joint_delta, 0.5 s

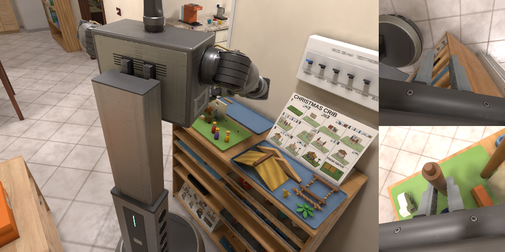R joints 60 12 -100 77 -17 -27 81, 590 57 87, 47 52 -71, 74 -67 0, 16. L joints 78 56 -106 110 -67 -15 49, 421 381 134, 0 0 -100, 100 -4 0, 25. Torso joints 934. Base. Camera -609 -432 862, 73 33 -59, 43 -90 4

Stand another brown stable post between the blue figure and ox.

R487496494483518507485484 L500500500500500500500500 B500500500
